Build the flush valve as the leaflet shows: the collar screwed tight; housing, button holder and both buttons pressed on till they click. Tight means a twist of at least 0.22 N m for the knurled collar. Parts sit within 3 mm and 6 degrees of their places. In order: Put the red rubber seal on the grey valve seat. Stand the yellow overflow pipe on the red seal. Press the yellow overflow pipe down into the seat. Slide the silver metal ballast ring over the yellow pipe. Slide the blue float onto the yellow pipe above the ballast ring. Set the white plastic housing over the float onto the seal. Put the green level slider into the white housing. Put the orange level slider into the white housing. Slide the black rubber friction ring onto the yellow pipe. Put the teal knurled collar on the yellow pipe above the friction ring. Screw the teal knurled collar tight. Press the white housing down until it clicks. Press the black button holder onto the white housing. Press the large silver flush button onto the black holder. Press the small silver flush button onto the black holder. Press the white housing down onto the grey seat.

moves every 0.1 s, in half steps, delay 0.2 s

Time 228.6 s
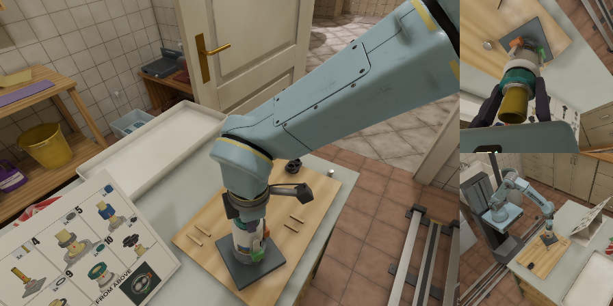C541 R501604314500600500525500403053e564505293

R500502500500510500500
R498502500500514500500
R496502501500522500500
R494502501500526500500
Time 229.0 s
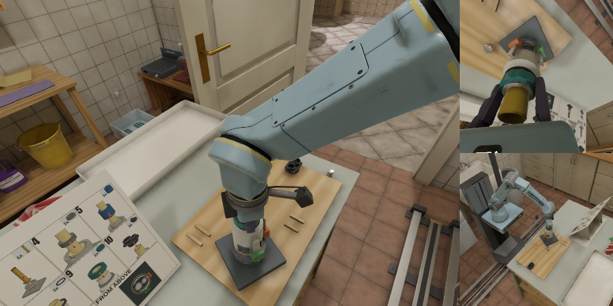C541 R500604314500600500517500402053e563505293

R494502500500526500500
R494502500500528500500
R494502501500528500500
R494502501500528500500
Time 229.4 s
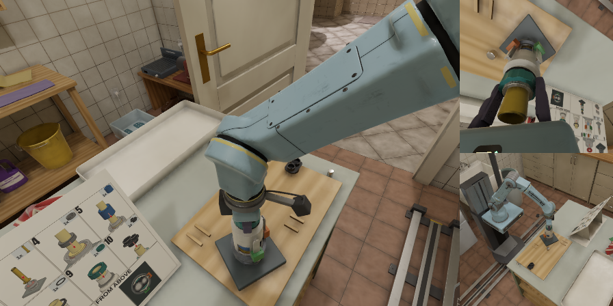C541 R499604314500600500498500400053e562506291

R494502501500528500500
R494502501500528500500
R494502501500526500500
R494502501500528500500
